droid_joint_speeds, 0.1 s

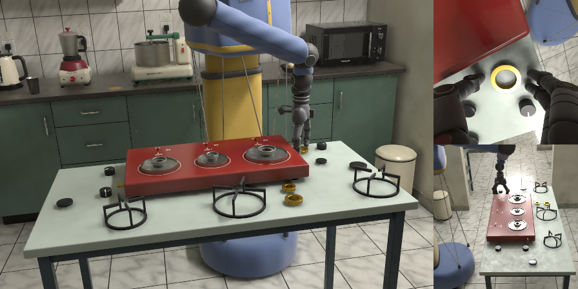R joints 82 25 -116 109 -65 -16 36, 600 -59 22, -1 0 -100, -72 69 1, 84, tips 0 -54 177, 15 52 178, -15 53 178. Torso joints 868. Base. Camera 1953 -950 632, -87 35 -34, 39 92 -5

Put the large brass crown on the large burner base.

[0.00, 0.00, 0.00, 0.00, 0.00, 0.00, 0.00, 0.47, 0.000, 0.030, 0.000, 0.000, -0.041, 0.000, 0.000, -0.034, -0.001, 0.000, 0.000, 0.000, 0.00]
